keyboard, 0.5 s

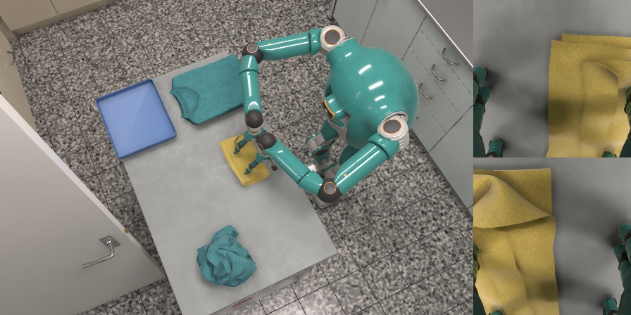R 60 1778 844, 1 100 1, 91 -2 42, 126, tips 0 -86 140, 12 76 146, -12 75 146. L 106 1778 746, 1 100 0, -91 1 -42, 126, tips 0 85 140, 12 -76 146, -12 -75 146. Base. Camera 1794, -1 92 40, 100 1 0

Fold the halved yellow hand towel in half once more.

R> d15 r2 w7 thumb 0 14 8 L> d15 r2 w6 thumb 0 -12 7 index 0 1 1
